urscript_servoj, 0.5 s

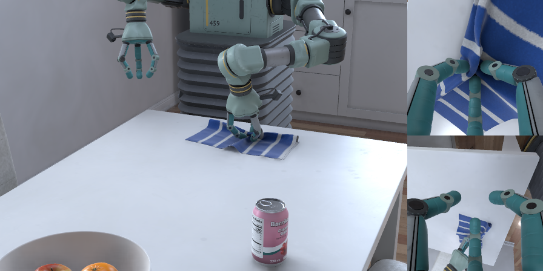R joints 108 43 -103 127 -118 84 91, 446 -138 143, 25 16 -95, -85 51 -14, 45, tips 0 -31 147, 26 15 146, -26 15 147. L joints 77 34 -83 81 -134 130 55, 487 224 18, -34 4 -94, 56 81 -17, 18, tips 0 17 145, 15 -9 145, -14 -8 145. Torso joints 250. Camera 2134 827 657, -86 -39 -34, -41 91 -1
servoj([1.8767, 0.7546, -1.7940, 2.2231, -2.0671, 1.4650, 1.5864]) # right
rq_move(174) # right
set_thumb([0.000, -0.031, 0.147]) # right
set_index([0.026, 0.015, 0.146]) # right
set_middle([-0.026, 0.015, 0.147]) # right
servoj([1.3449, 0.5943, -1.4498, 1.4183, -2.3412, 2.2605, 0.9681]) # left
rq_move(223) # left
set_thumb([0.000, 0.017, 0.145]) # left
set_index([0.015, -0.009, 0.145]) # left
set_middle([-0.014, -0.008, 0.145]) # left
set_torso([0.250])

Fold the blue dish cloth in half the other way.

rq_move(175) # right
set_index([0.027, 0.015, 0.147]) # right
set_middle([-0.026, 0.015, 0.146]) # right
servoj([1.3825, 0.6021, -1.4563, 1.4363, -2.3278, 2.2920, 0.9629]) # left
rq_move(209) # left
set_thumb([0.000, 0.022, 0.147]) # left
set_index([0.019, -0.012, 0.147]) # left
set_middle([-0.020, -0.011, 0.147]) # left
